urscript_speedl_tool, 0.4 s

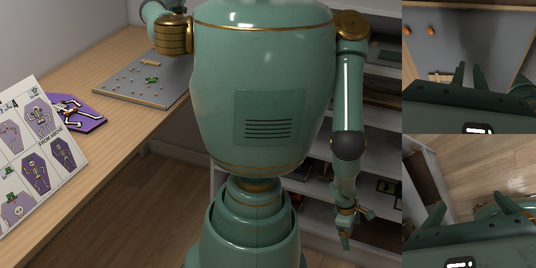R 505 1180 1134, 29 96 1, -50 16 -85, 110. L -107 800 1814, 0 100 0, 80 0 -60, 21. Base. Camera 1648, 0 56 83, 100 0 0

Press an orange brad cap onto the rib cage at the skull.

speedl(in_tool([0.000, 0.000, 0.000, 0.00, 0.00, 0.00]), a=5) # right
rq_move(0) # right
speedl(in_tool([0.000, 0.000, 0.000, 0.00, 0.00, 0.00]), a=5) # left
rq_move(207) # left
set_base([0.062, 0.051, 0.000])
